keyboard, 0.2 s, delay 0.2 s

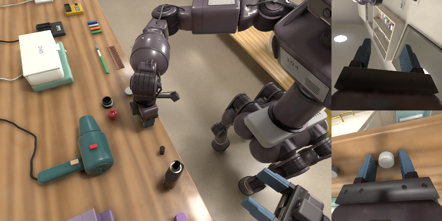R -29 616 405, 0 100 0, 43 0 -90, 50. L 214 413 110, -77 0 64, -64 0 -77, 62. Camera 633, 6 81 58, 100 -7 0

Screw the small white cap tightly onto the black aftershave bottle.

R> x49
